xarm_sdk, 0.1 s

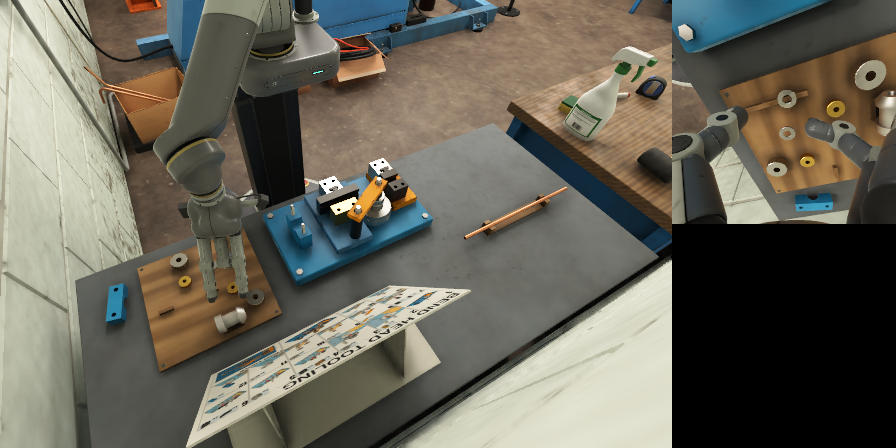R 499 -288 77, -1 1 -100, 94 -35 -1, 61, tips 0 -52 176, 30 122 159, 0 32 161, -30 124 157. Base. Camera 967 -287 729, -51 29 -81, 47 88 2
arm.set_servo_cartesian([498.8, -288.1, 77.4, -179.4, -0.7, 69.4])
arm.set_gripper_position(340)
arm.move_thumb(0.0, -52.4, 175.7)
arm.move_index(30.3, 122.4, 159.1)
arm.move_middle(0.0, 31.8, 160.8)
arm.move_ring(-30.3, 124.4, 156.7)
base.move(0.0, 0.0, 0.0)

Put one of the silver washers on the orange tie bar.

arm.set_servo_cartesian([489.6, -328.7, 61.9, -179.8, -0.4, 63.7])
arm.set_gripper_position(273)
arm.move_thumb(0.0, -40.3, 163.5)
arm.move_index(30.3, 124.6, 157.0)
arm.move_middle(0.0, 30.2, 160.0)
arm.move_ring(-30.3, 124.2, 157.3)
